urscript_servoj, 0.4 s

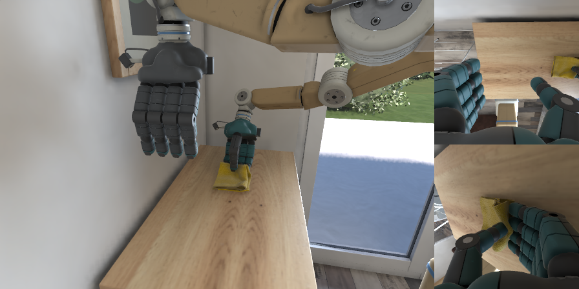R joints 44 34 31 65 -90 75, 615 -368 995, 6 59 -80, -9 -80 -60, 0, tips 0 -11 178, 43 14 183, 14 14 183, -14 14 183, -43 14 183. L joints 85 -2 27 15 -106 114, 686 -5 1245, 0 0 -100, 0 -100 0, 99, tips 0 64 181, 43 -61 184, 14 -61 184, -14 -61 184, -43 -61 184. Torso joints 724. Camera 506 472 1423, 19 -91 -38, -98 -20 0
servoj([0.7612, 0.6002, 0.5475, 1.1353, -1.5688, 1.3110]) # right
rq_move(255) # right
set_thumb([0.000, -0.011, 0.178]) # right
set_index([0.043, 0.014, 0.183]) # right
set_middle([0.014, 0.014, 0.183]) # right
set_ring([-0.014, 0.014, 0.183]) # right
set_little([-0.043, 0.014, 0.183]) # right
servoj([1.4891, -0.0354, 0.4689, 0.2693, -1.8432, 1.9964]) # left
rq_move(94) # left
set_thumb([0.000, 0.064, 0.181]) # left
set_index([0.043, -0.061, 0.184]) # left
set_middle([0.014, -0.061, 0.184]) # left
set_ring([-0.014, -0.061, 0.184]) # left
set_little([-0.043, -0.061, 0.184]) # left
set_torso([0.724])

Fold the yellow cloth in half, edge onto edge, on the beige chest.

servoj([0.7499, 0.6008, 0.5731, 1.1385, -1.5737, 1.3255]) # right
set_thumb([0.000, 0.004, 0.171]) # right
set_index([0.043, 0.008, 0.180]) # right
set_middle([0.014, 0.007, 0.180]) # right
set_ring([-0.014, 0.007, 0.180]) # right
set_little([-0.043, 0.008, 0.180]) # right
servoj([1.4895, -0.0353, 0.4677, 0.2694, -1.8426, 1.9963]) # left
rq_move(93) # left
